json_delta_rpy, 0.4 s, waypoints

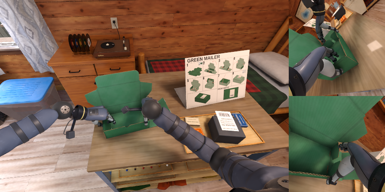R 535 -115 70, 10 -1 -99, 98 -18 10, 96, tips 15 -19 119, 21 112 120, 4 113 122, -12 114 118, -29 111 98. L 525 92 52, 16 -16 -97, -4 98 -17, 32, tips 16 -22 126, 23 -84 127, 8 -53 126, -10 -42 59, -22 -40 53. Base. Head -12 46. Camera 126 -19 632, 68 -15 -72, -22 -98 0

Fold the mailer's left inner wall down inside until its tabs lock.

{"right": {"position": {"x": -2.3, "y": -0.6, "z": -11.5}, "rotation": {"roll": -0.2, "pitch": 3.0, "yaw": -0.2}, "thumb": {"thumb_x": -0.4, "thumb_y": 0.5, "thumb_z": 0.2}, "index": {"index_x": -1.1, "index_y": -15.3, "index_z": 4.5}, "middle": {"middle_x": 0.0, "middle_y": 0.2, "middle_z": 0.0}, "ring": {"ring_x": 0.1, "ring_y": 0.4, "ring_z": 0.3}, "little": {"little_x": 0.1, "little_y": 0.1, "little_z": 0.0}}, "left": {"position": {"x": -0.4, "y": 4.0, "z": -4.3}, "rotation": {"roll": 0.2, "pitch": 0.5, "yaw": 0.1}, "grip": 0.06, "thumb": {"thumb_x": 1.5, "thumb_y": -20.9, "thumb_z": -6.8}, "index": {"index_x": -0.1, "index_y": 14.7, "index_z": -3.6}, "middle": {"middle_x": -4.0, "middle_y": 21.7, "middle_z": -10.5}, "ring": {"ring_x": -1.0, "ring_y": -0.3, "ring_z": -1.6}, "little": {"little_x": 1.0, "little_y": -1.0, "little_z": -1.0}}}
